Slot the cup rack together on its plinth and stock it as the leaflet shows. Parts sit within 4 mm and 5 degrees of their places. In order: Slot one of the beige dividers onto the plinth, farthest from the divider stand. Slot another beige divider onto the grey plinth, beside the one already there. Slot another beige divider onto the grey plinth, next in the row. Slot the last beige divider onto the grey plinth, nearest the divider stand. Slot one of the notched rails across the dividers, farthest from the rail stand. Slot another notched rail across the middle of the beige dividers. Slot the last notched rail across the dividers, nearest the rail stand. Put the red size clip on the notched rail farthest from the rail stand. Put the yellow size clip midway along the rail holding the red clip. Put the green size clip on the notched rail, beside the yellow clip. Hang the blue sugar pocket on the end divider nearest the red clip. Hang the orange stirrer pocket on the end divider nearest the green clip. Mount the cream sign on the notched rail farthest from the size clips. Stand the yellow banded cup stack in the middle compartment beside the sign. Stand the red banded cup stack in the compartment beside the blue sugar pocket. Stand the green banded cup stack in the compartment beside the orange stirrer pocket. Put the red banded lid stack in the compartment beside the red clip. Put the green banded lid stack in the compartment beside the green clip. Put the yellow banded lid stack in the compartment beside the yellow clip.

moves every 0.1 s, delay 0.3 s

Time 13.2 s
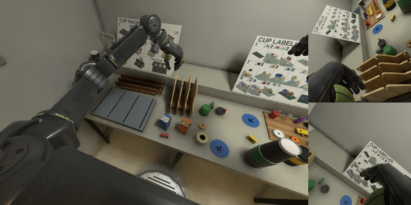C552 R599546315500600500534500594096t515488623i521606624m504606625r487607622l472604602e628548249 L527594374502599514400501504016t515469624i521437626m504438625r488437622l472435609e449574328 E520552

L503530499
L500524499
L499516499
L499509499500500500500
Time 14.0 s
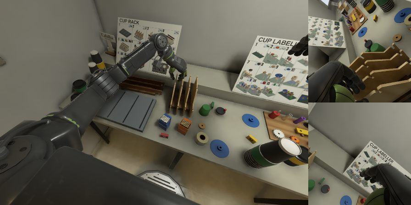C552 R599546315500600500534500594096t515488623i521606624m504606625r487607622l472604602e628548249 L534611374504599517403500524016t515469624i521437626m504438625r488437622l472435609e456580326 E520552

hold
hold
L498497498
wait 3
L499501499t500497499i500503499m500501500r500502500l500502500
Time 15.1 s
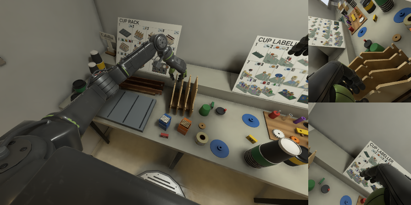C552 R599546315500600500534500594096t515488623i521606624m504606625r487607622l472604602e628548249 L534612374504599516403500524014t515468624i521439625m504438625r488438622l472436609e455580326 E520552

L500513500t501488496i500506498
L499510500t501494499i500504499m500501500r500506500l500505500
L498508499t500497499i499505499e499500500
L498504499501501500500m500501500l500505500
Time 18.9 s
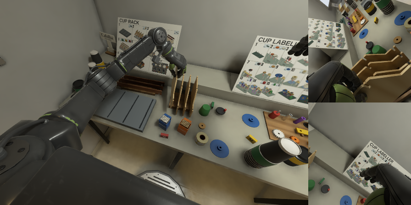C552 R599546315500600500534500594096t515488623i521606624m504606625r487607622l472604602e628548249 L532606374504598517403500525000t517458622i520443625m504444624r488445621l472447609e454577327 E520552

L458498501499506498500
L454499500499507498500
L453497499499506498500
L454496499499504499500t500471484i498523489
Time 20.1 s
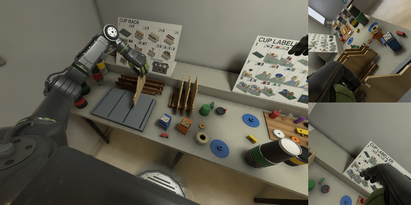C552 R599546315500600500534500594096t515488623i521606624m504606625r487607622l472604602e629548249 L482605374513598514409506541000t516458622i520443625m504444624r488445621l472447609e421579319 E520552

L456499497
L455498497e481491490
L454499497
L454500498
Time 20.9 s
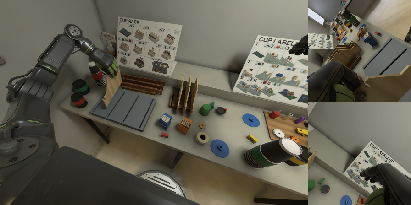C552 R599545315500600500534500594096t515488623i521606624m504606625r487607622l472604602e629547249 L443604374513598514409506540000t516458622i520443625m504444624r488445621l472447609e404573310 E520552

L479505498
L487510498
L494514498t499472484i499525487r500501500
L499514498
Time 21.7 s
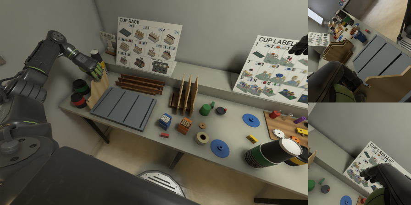C552 R599545315500600500534500594096t515488623i521606624m504606625r487607622l472604602e629548249 L423611373513598513409506540000t516458622i522443625m504444624r487444622l472447609e402572307 E520552

hold
hold
hold
hold
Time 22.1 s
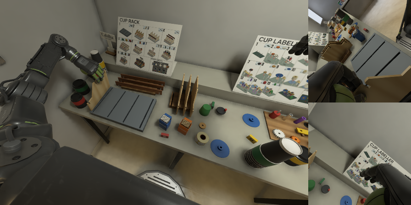C552 R599545315500600500534500594096t515488623i521606624m504606625r487607622l472604602e629548249 L423614373512598513409506541000t515458622i520443625m504444624r487445622l472447609e401573307 E520552

L502498498
hold
Lt499472485i499525487r501504499
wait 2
L500498499500500499500i498524488r501505498
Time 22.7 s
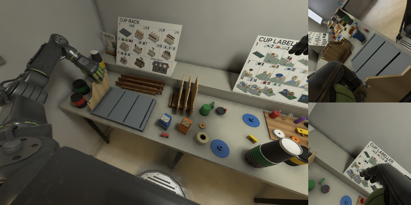C552 R599545315500600500534500594096t515488623i521606624m504606625r487607622l472604602e629548249 L424614373512598513409506541000t515458622i520443625m503444624r487445622l472447609e401573307 E520552

L500498499499500498500
L501499498499501498500
L501499498499502497500
L501499498499502497500
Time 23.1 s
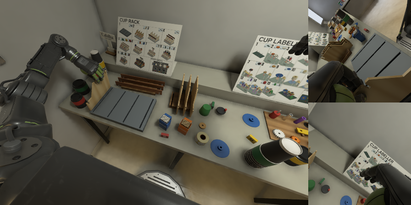C552 R599545315500600500534500594096t515488623i521606624m504606625r487607622l472604602e629547249 L423614373513598513409507540000t515458622i521444625m504444624r487445623l472447609e401573307 E520552

L500499499499502497500
L500499499499502497500
L500499498499502496500
hold
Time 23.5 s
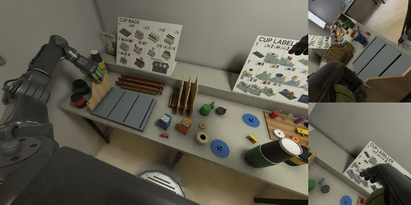C552 R599545315500600500534500594096t515488623i521606624m504606625r487607622l472604602e629548249 L424614373518598511410512542000t515458622i521444625m504444624r487445623l472447609e403574308 E520552

L500499498500501498500
hold
hold
hold
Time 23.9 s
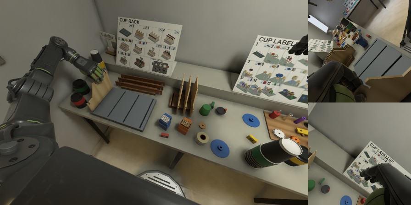C552 R599545315500600500534500594096t515488623i521606624m504606625r487607622l472604602e629548249 L424614373522597510412516544000t515458622i521444625m504444624r487445623l472447609e405574310 E520552

L501498499500499500500
L500499499
L500499498500498501500
L501499498
L501499498500499500500
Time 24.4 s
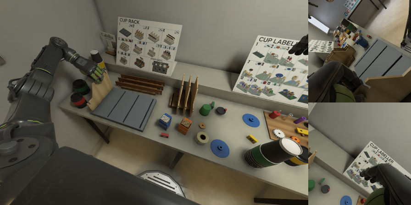C552 R599545315500600500534500594096t515488623i521606624m504606625r487607622l472604602e629547249 L424615373523597509412517544000t515458622i521444625m504444624r487445623l472447609e405574311 E520552

hold
hold
hold
L500500499
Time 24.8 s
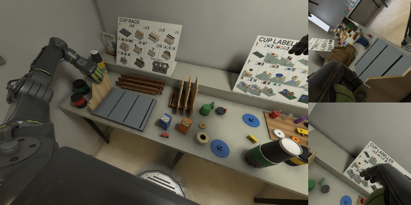C552 R599545315500600500534500594096t515488623i521606624m504606625r487607622l472604602e629547249 L424615373523597510411517543000t515458622i521444625m504444624r487445623l472447609e405574310 E520552

L500501498
L501502498
L501502498
L501501499
L500501499t498472486i498524487m501507497r501506498
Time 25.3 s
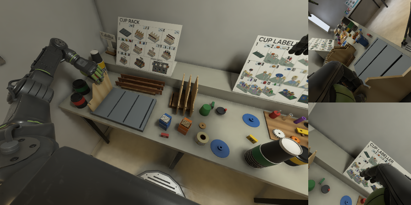C552 R599545315500600500534500594096t515488623i521606624m504606625r487607622l472604602e629548249 L424616373523597510411517543000t515458622i521444625m504444624r487445623l472447609e405574310 E520552

hold
hold
hold
L501499499
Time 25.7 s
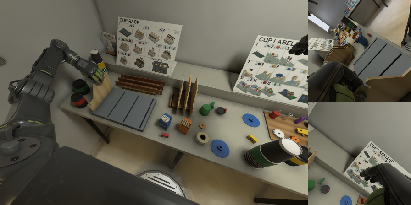C552 R599545315500600500534500594096t515488623i521606624m504606625r487607622l472604602e629547249 L424617373523597510411517543000t515459622i521444625m504444624r487445623l472447609e405575310 E520552

L502501499500500501500
L502502498
L502503498
L501503498
L501503498
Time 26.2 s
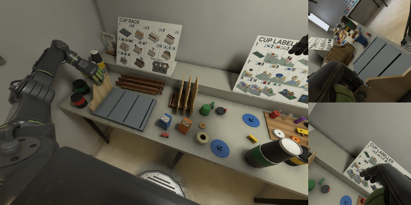C552 R599545315500600500534500594096t515488623i521606624m504606625r487607622l472604602e629547249 L424618373522597510411516542000t515459623i522444625m504444624r488445623l472447609e405575310 E520552

L501502498
L501502498500500501500
hold
hold
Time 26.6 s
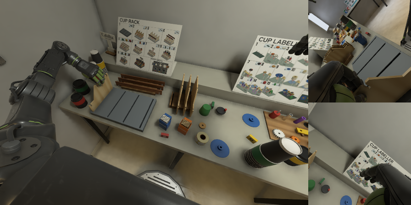C552 R599545315500600500534500594096t515488623i521606624m504606625r487607622l472604602e629548249 L424619373522597510411516542000t515459623i522444625m504444624r488445623l472447609e405575310 E520552

Lt499478490i498519491m500505498r500504498
Lt499492497i499507497m500502499r500501499
Lt500501500i501499500m500499500r500499500l500499500
Lt500503500i501497500m500497500r500497500l500496500
Lt500505500i501495500m500495500r500495500l499496500
Lt500509500i500492500m500492500r501491499l500488500
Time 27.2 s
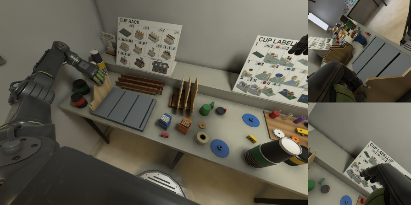C552 R599545316500600500534500594096t515488623i521606624m504606625r487607622l472604602e629548250 L424619373522597510411515542001t515460623i521443625m504444625r487445623l472447609e405576310 E520552

Lt500509501i500494500m500494500r500492499l500489500
Lt500506501i499497500
hold
Lm500500501
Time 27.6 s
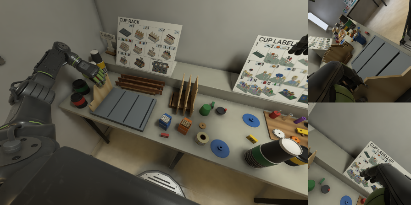C552 R599545315500600500534500594096t515488623i521606624m504606625r487607622l472604602e629548249 L424620373521597510411515542015t515467623i522437625m504437625r488438622l472438609e405576309 E520552

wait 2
L501495499
L500491499r500501500
L500485499
L501480498
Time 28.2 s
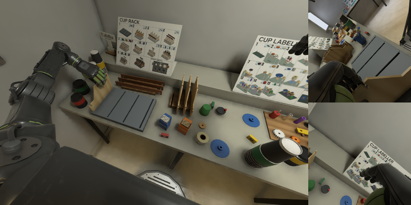C552 R599545315500600500534500594096t515488623i521606624m504606625r487607622l472604602e629547249 L424620373521597510411515542021t515471624i521435625m504435625r487434622l472433609e405576309 E520552

L503476498e497490500
L507475498
L516479498
L527485498
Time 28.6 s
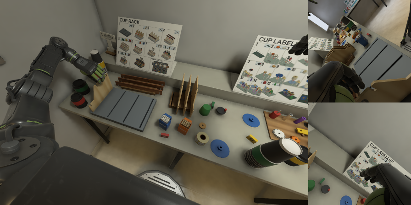C552 R599545315500600500534500594096t515488623i521606624m504606625r487607622l472604602e629547249 L424615373521597510411515542021t515471624i521435625m504435626r487435622l472433609e404574309 E520552

L537491499500499500500
L544496498
L547497497500499499500
L547496497500498499500
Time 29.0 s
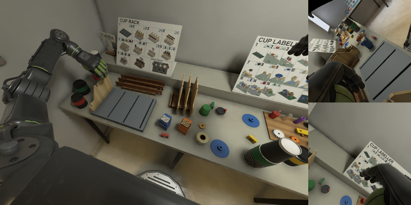C552 R599546315500600500534500594096t515488623i521606624m504606625r487607622l472604602e629548249 L430607373521597510411515542021t515471624i521435625m504435626r487435622l472433609e403573309 E520552

L546497498e510506505
L547498498
L547497498500499499500
L547498498
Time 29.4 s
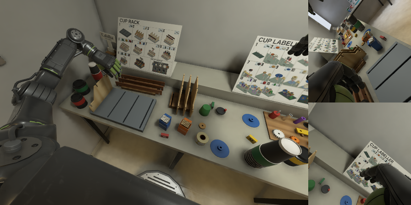C552 R599546315500600500534500594096t515488623i521606624m504606625r487607622l472604602e629548249 L452606372521597510410515540021t515471624i521435625m504435626r487435622l472433609e406577310 E520552

L546498499501499500500
L546498499501498500500
L546498500
L546498499500499499500
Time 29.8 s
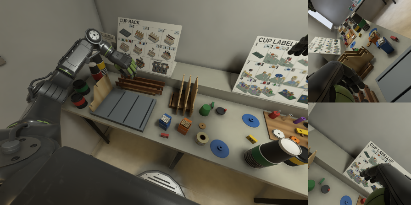C552 R599546315500600500534500594096t515488623i521606624m504606625r487607622l472604602e629548249 L469605372521597510409516539021t515471624i521435625m504435626r487435622l472433609e412579314 E520552

L546498498500499499500e525501511
L546497498
L546497498501499500500
L546498497
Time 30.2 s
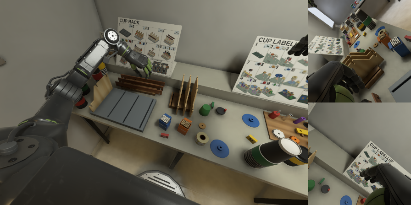C552 R599546315500600500534500594096t515488623i521606624m504606625r487607622l472604602e629548249 L492605373521597511409516537021t515471624i521435625m504435626r487435622l472433609e422582318 E520552

L545498498500498499500
L545498498
L546497498
L546497499501499500500
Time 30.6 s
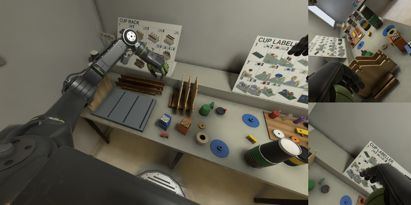C552 R599546315500600500534500594096t515488623i521606624m504606625r487607622l472604602e629548249 L511605372521597511408516536021t515471624i521435625m504435626r487435622l472433609e434582323 E520552

L542498498
L537499498501499499500
L529504498
L520510498500499500500
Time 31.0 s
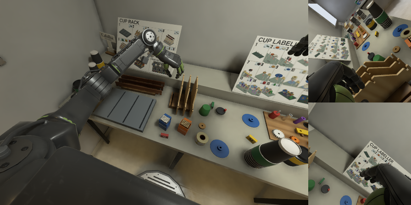C552 R599546315500600500534500594096t515488623i521606624m504606625r487607622l472604602e629548249 L529604372521597511408516535021t515471624i521435625m504435626r487435622l472433609e449581326 E520552

L510514499500499500500
L503515501
L500513500
L499508499
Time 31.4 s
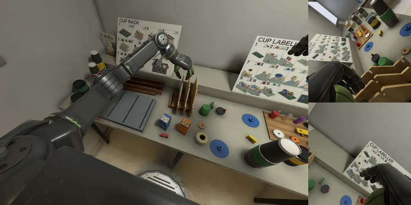C552 R599546315500600500534500594096t515488623i521606624m504606625r487607622l472604602e628548249 L543607372521597512407516533021t515471624i521435625m504435626r487435622l472433609e459580326 E520552

L499503499
hold
L499499499
hold
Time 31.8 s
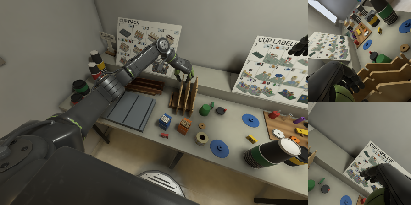C552 R599546315500600500534500594096t515488623i521606624m504606625r487607622l472604602e628548249 L544612372521597512407516533021t515471624i521435625m504435626r487435622l472433609e461582325 E520552

hold
hold
L498499499
L497499499
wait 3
L499502500t500496501i500503501m500504500r500504500l500504501
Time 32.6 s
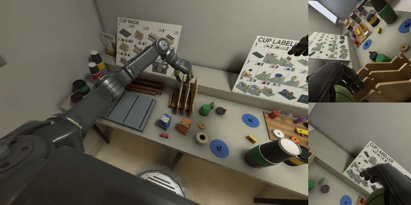C552 R599546315500600500534500594096t515488623i521606624m504606625r487607622l472604602e628548249 L543613372521597512407516533021t515471624i521435625m504435626r487435622l472433609e460582325 E520552

L498505500
L498508499t500499500i500502500m500501500e499501500
L498510499t500492498i500505499m500503499
L499511499t500499500i500502500m500501500
L499511498i500501500
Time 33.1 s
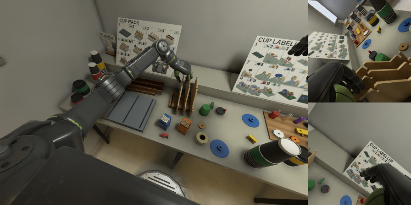C552 R599546315500600500534500594096t515488623i521606624m504606625r487607622l472604602e628548249 L543614372521597512407516533015t515468625i521438626m504439626r487439622l472436610e461583325 E520552

L499508498
L499505499t500501500
L499502499
hold
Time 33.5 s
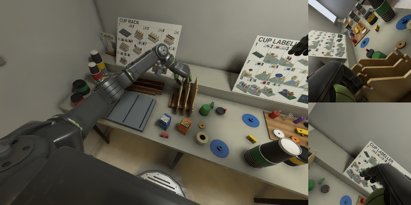C552 R599546315500600500534500594096t515488623i521606624m504606625r487607622l472604602e628548249 L543619372521597512407516533012t515466624i521440625m504440625r487439621l472436610e460584324 E520552

hold
Lt500495500i500505500m500506500r500505500l500506500
hold
Lt500495500i500505500m500506500r500505500l501507499
Lt500495500i500506500m500506500r500505500l501506499
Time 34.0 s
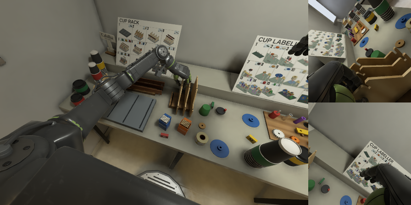C552 R599546315500600500534500594096t515488623i521606624m504606625r487607622l472604602e628548249 L543620372521597512407516533012t515467624i521440625m504440626r487439622l472437610e460585324 E520552

Lt501492497i500504498m500502498r500506500l500506500
Lt502477490i499512495m501505496
Lt505464480i499518490m501508494r501505498l500502500
L499499499t505462478i499520490m501510495r502507497l501502499
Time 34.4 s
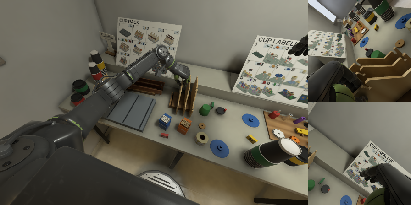C552 R599546315500600500534500594096t515488623i521606624m504606625r487607622l472604602e628548249 L543620372521597512407516533003t515463625i521445626m504446626r487446622l473445609e460585324 E520552

Lt505463479m500511495l502503499
Lt504465480i503521490l501502499
Li502522489
Lm502510495l499501500
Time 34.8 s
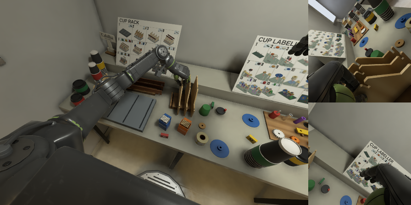C552 R599546315500600500534500594096t515488623i521606624m504606625r487607622l472604602e628548249 L543621372521597512407516533000t516460623i517445625m504446625r488448622l472448609e460585324 E520552

hold
hold
L499496499
L499492499t500465480i497521490l501500500
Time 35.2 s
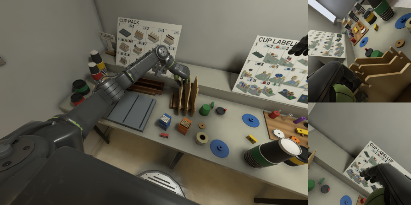C552 R599546315500600500534500594096t515488623i521606624m504606625r487607622l472604602e628548249 L543620372521597512407516533000t518460624i522445625m503447625r488449622l472450609e460585324 E520552

L499486499
L498482499
L498479499
L499479500
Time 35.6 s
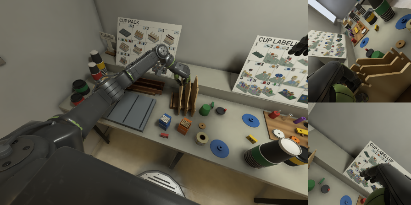C552 R599546315500600500534500594096t515488623i521606624m504606625r487607622l472604602e628548249 L543619372521597512407516533000t518460624i523445625m504447625r488449622l472450609e460585324 E520552

L499481500
L499483499
L499486499t498465480
L498490499
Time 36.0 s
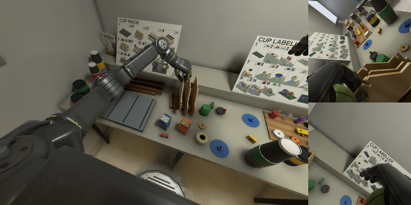C552 R599546315500600500534500594096t515488623i521606624m504606625r487607622l472604602e628548249 L543611372521597512407516533000t519460624i523445626m504447625r488449622l473450609e460582325 E520552

L498494499
hold
hold
L496498500
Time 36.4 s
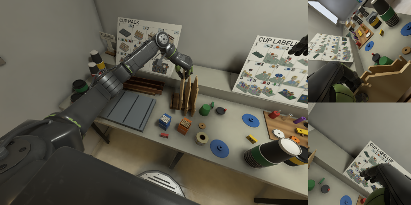C552 R599546315500600500534500594096t515488623i521606624m504606625r487607622l472604602e628548249 L543606372521597512407516533000t518460624i523445626m504447625r488449622l473450609e460579326 E520552

L491498501500501500500
L484498501500502500500
L478498501501504500500t497465481i496522489
L470498503501505501500
L463499505500506501500
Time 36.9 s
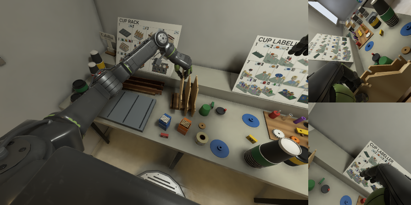C552 R599546315500600500534500594096t515488623i521606624m504606625r487607622l472604602e628548249 L541606373521597512407516534000t518460624i523445626m504447625r488449622l473450609e459579326 E520552

L457498505500507501500
L453498504500507501500e476495500
L451497502500506501500
L451497500500505501500
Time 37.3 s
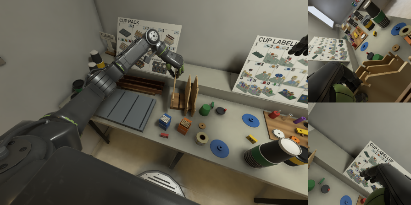C552 R599546315500600500534500594096t515488623i521606624m504606625r487607622l472604602e628548249 L532605374521597512409515539000t518460624i521444626m504447625r488450621l473450609e452579326 E520552

L452498496500504501500
L452498494500503501500t496466481i498523489
L452499493
L452499493
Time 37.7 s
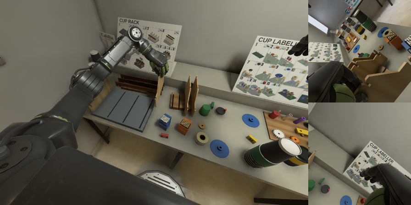C552 R599546315500600500534500594096t515488623i521606624m504606625r487607622l472604602e629548249 L509605375521597510413514548000t518460624i521444626m504447625r488450621l473450609e440578325 E520552

L453500491e467498487
L453500491
L452500490
L453500489
